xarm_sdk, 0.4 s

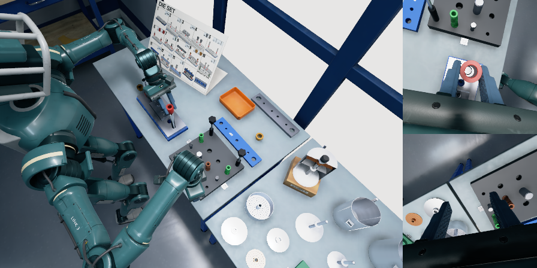R 401 -398 1056, 0 0 -100, 0 100 0, 62. L 439 -55 1026, 15 -50 -86, -96 -29 0, 29. Base. Camera 349 -600 1808, 18 44 -88, 93 -38 1
right.set_servo_cartesian([401.0, -398.2, 1055.9, 180.0, 0.2, -180.0])
right.set_gripper_position(475)
left.set_servo_cartesian([438.7, -54.8, 1025.5, 179.9, -31.2, -73.3])
left.set_gripper_position(223)
base.move(0.0, 0.0, 0.0)

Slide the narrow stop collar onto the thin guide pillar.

left.set_servo_cartesian([439.4, -55.4, 1015.5, 179.9, -31.2, -73.3])
left.set_gripper_position(0)
base.move(0.1, -0.3, 0.0)
